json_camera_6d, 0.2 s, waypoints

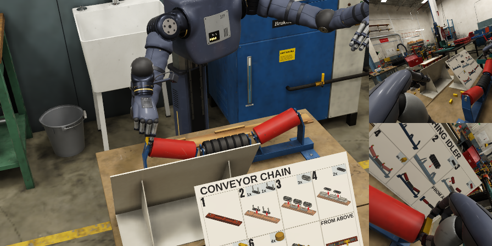R -113 48 1625, -10 87 47, 25 48 -84, 16, tips 16 24 124, 15 65 126, 6 45 63, -10 42 56, -22 42 51. L 574 -261 1734, -50 85 19, 32 -3 95, 96, tips 15 12 123, 21 -106 124, 4 -106 125, -13 -107 122, -28 -104 102. Camera 1079, -7 -84 -53
{"right": {"position": [-0.113, 0.048, 1.625], "rotation": [0.962, -0.033, 0.269, 0.251, 0.483, -0.839], "gripper": 0.016, "thumb": [0.016, 0.024, 0.124], "index": [0.015, 0.065, 0.126], "middle": [0.006, 0.045, 0.063], "ring": [-0.010, 0.042, 0.056], "little": [-0.022, 0.042, 0.051]}, "left": {"position": [0.574, -0.261, 1.734], "rotation": [-0.807, -0.534, 0.252, 0.316, -0.030, 0.948], "gripper": 0.096, "thumb": [0.015, 0.012, 0.123], "index": [0.021, -0.106, 0.124], "middle": [0.004, -0.106, 0.125], "ring": [-0.013, -0.107, 0.122], "little": [-0.028, -0.104, 0.102]}}

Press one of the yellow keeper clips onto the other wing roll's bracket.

{"right": {"position": [-0.114, 0.051, 1.627], "rotation": [0.962, -0.033, 0.269, 0.251, 0.483, -0.839], "gripper": 0.001, "thumb": [0.017, 0.041, 0.119], "index": [0.018, 0.047, 0.120], "middle": [0.006, 0.045, 0.063], "ring": [-0.011, 0.043, 0.056], "little": [-0.022, 0.042, 0.051]}, "left": {"position": [0.574, -0.261, 1.734], "rotation": [-0.807, -0.534, 0.252, 0.316, -0.030, 0.948], "gripper": 0.096, "thumb": [0.015, 0.012, 0.123], "index": [0.021, -0.106, 0.124], "middle": [0.004, -0.106, 0.125], "ring": [-0.013, -0.107, 0.122], "little": [-0.028, -0.104, 0.102]}}
